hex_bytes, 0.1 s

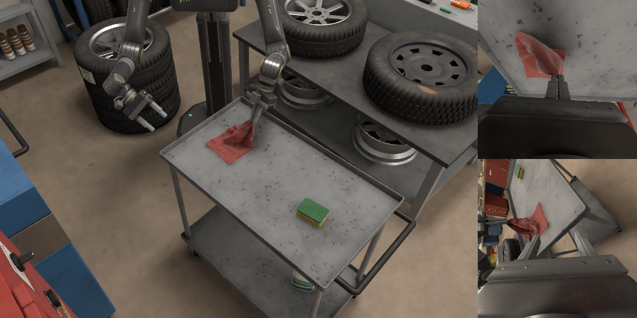R -345 1100 1154, 71 62 -34, -70 68 -22, 70. L 28 1083 1141, -29 92 -26, 66 0 -75, 2. Camera 2001, -2 76 66, 100 3 0

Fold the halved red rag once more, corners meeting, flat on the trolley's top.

7FE7FA8028008008005CE8C28278017FE81A7FEFCC
